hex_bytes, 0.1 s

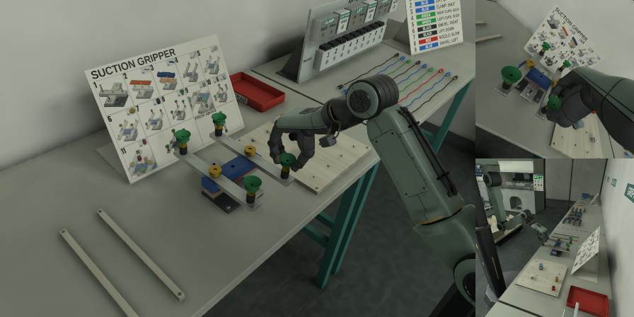R 148 534 671, -3 100 7, -71 -7 70, 22, tips 19 36 148, 31 77 150, 8 77 149, -13 51 68. Base. Camera 669, 4 62 78, 100 -6 0

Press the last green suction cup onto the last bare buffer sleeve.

7FF8067D5800800800F05800800800800800800800800800800800800800800800
